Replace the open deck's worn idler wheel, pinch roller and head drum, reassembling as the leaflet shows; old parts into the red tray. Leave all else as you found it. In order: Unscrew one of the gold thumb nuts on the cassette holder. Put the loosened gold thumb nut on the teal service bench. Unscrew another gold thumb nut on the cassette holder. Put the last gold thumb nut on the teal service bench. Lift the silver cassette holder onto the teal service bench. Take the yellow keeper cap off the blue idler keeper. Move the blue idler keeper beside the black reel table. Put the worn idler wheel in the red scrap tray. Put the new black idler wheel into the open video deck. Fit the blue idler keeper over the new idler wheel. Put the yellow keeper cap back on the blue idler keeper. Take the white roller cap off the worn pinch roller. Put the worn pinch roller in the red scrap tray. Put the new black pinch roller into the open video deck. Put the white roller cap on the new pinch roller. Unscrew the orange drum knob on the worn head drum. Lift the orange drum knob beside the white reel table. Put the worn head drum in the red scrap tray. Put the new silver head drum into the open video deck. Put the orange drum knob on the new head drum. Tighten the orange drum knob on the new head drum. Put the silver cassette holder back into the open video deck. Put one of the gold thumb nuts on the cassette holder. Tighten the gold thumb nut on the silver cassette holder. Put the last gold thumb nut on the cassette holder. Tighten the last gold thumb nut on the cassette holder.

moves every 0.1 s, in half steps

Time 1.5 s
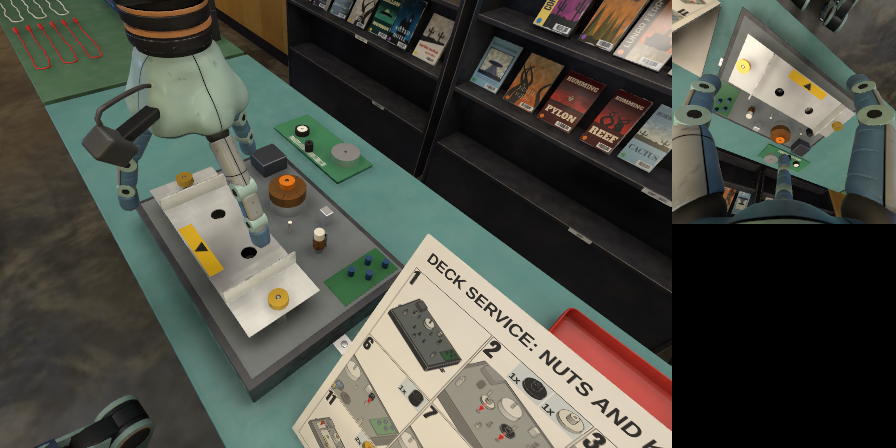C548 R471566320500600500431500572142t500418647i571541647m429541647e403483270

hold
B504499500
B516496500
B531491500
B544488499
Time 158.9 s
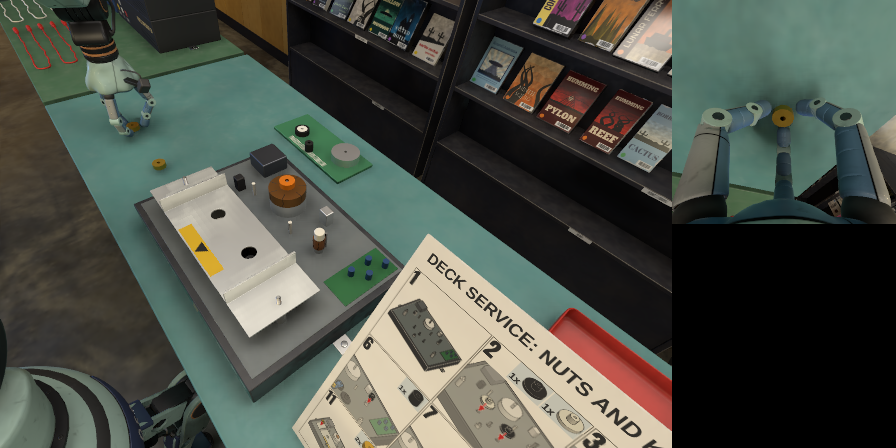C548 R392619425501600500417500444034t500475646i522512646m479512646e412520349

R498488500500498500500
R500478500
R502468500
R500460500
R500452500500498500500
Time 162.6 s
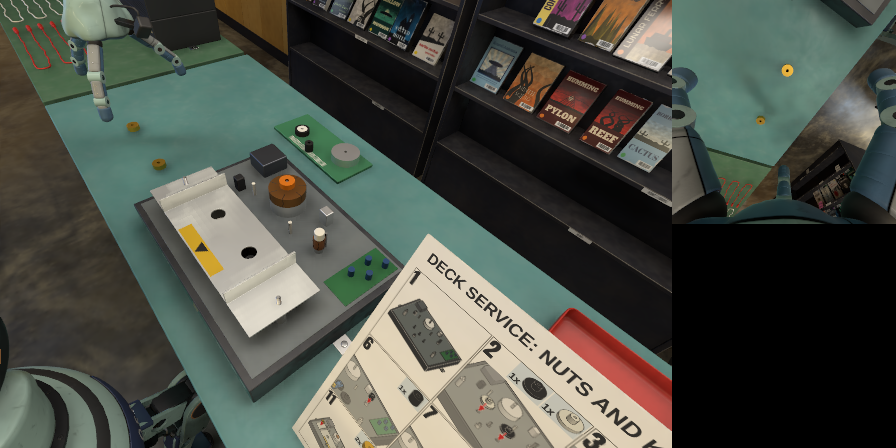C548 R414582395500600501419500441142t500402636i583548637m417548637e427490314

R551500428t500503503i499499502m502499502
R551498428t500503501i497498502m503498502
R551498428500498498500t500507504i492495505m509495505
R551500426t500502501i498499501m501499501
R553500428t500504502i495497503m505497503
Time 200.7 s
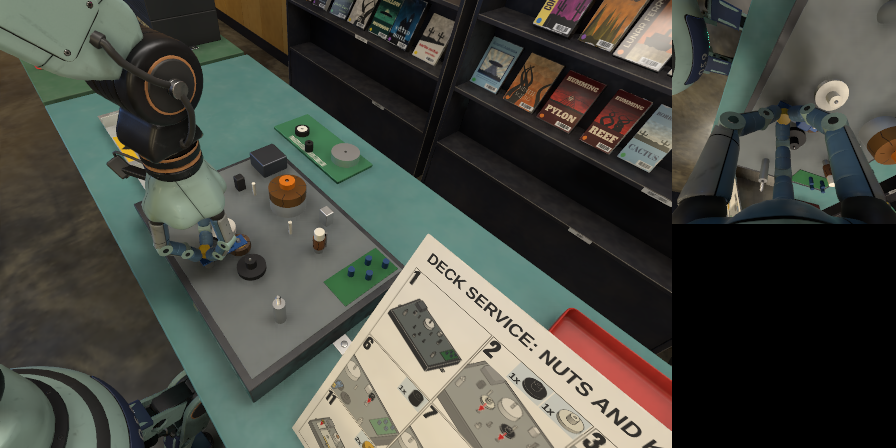C548 R460601327500600500577500564009t500488646i511507646m489504646e424480274

Rt500518489i479485484m523490484
R500496500t500515492i482487487m520492488
R500492500t500514493i484488489m518493490
R502490500t500512494i486489491m516494492
R502490500t500511494i486490491m514494492
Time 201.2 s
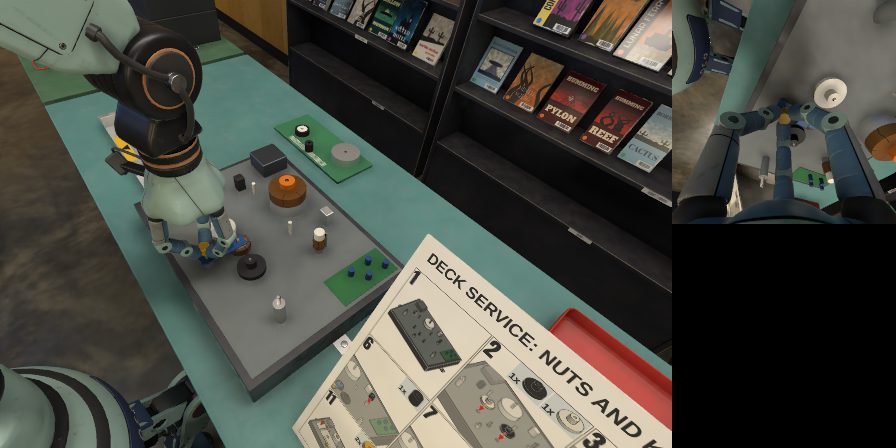C548 R460600327500600500577500564009t500487646i512507646m490506646e423479273

R500488500t500511495i487490492m513495493
R500484502t500510495i487491492
R501478510i488491492m512495493
R499474522m512495494
R497484540t500510495m511495494
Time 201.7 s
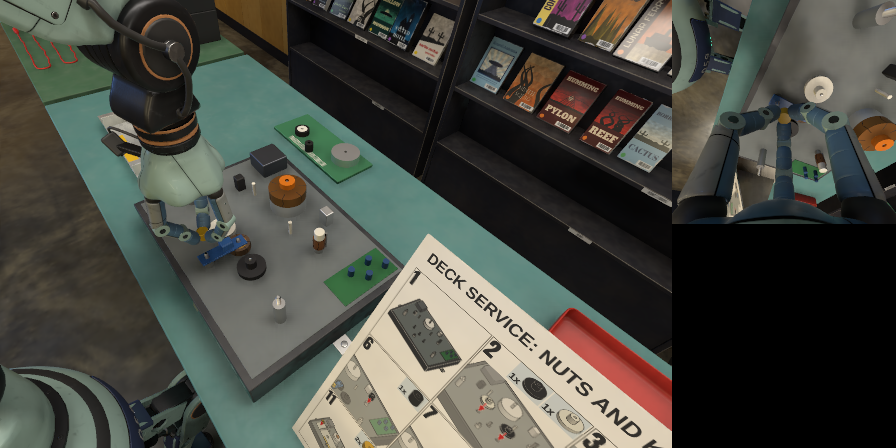C548 R460594330500600500577500564010t500487646i512506646m490506646e422479271

R494496557
R492502565i488492493
R495502569
R496502566
R496506564
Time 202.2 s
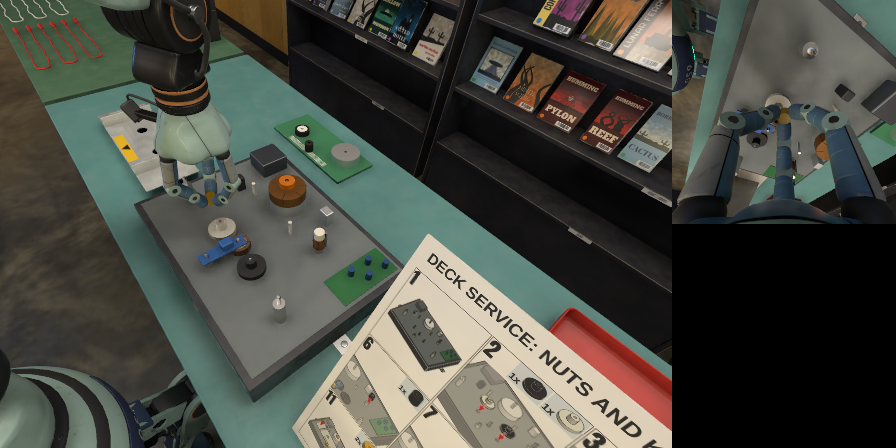C548 R458595348500600500577500564010t500487646i512507646m490506646e430481282

R497524550
R498542532
R499544516
R500538506m510495495
R500524500
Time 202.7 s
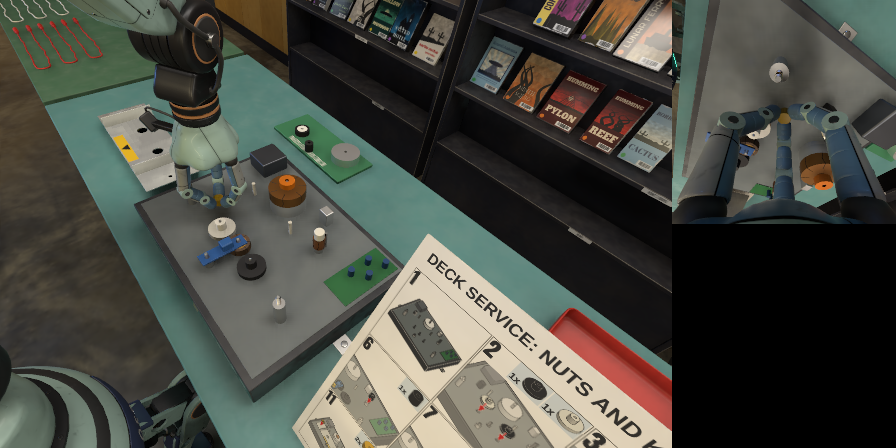C548 R458604354499600500577501564010t500487646i512507646m490506646e435483294

R500512500
R500506500
hold
hold
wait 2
R500504500
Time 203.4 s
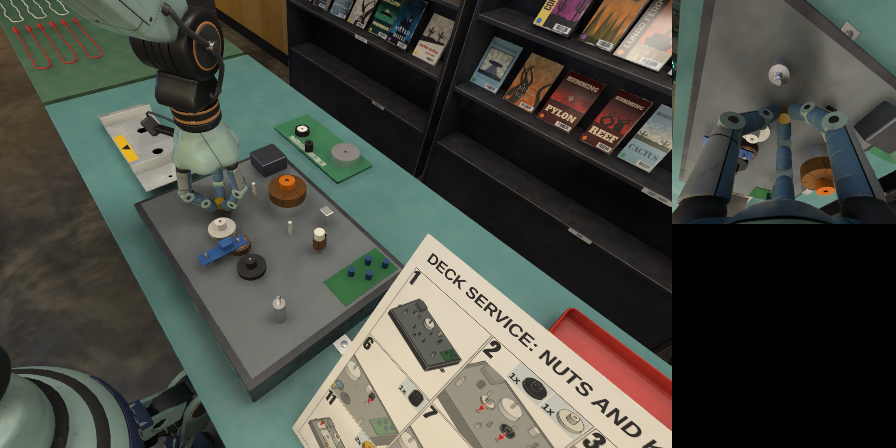C548 R458605354500600500577500564010t500487646i512507646m490506646e436484295

R500506500
R500506500
R500504500i487493493
R500504500
R500504500
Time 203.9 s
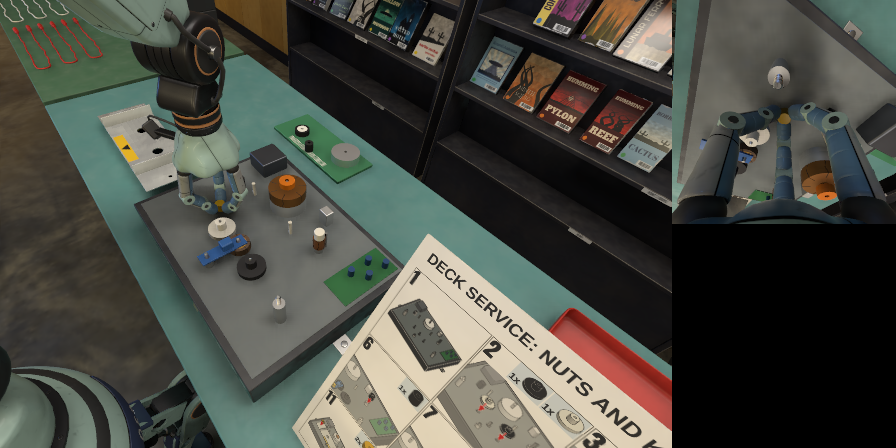C548 R458607354500600500577500564010t500487646i512507646m489506646e436484296

R500504500
R500506500
R500506500
R500500500
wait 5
Rt501508497i490493494m509496496
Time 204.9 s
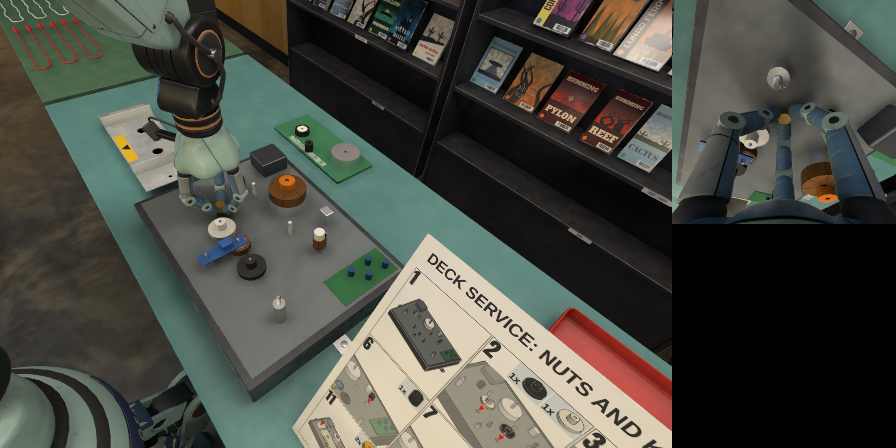C548 R458607354500600500577500564010t500487646i512507646m489506646e436484296

Rt500503499i496497498m504498499
Rt500499500i501500500m499500500
Rt500497500i502501500m498501500
Rt500496500i503502500m497502500
hold
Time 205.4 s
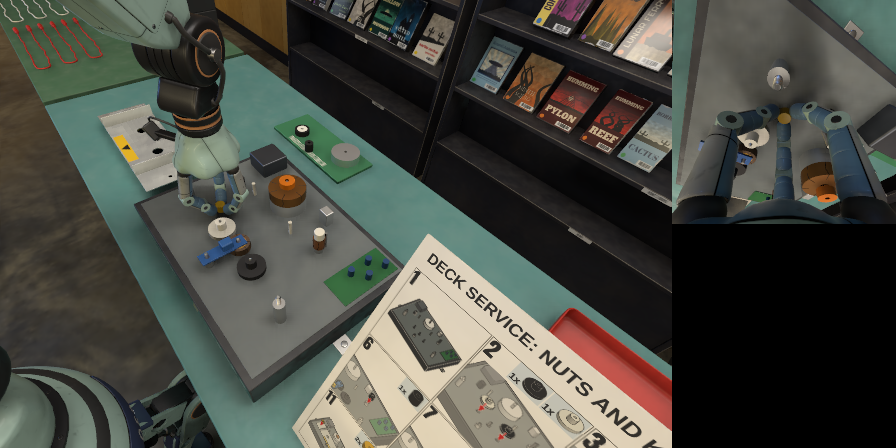C548 R458607354500600500577500564015t500485646i514509646m488507646e436484296

Rt500498500m498501500
Ri499500500m498501500
Ri499500500m498501500
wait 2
R500494500t500499500
R500486500
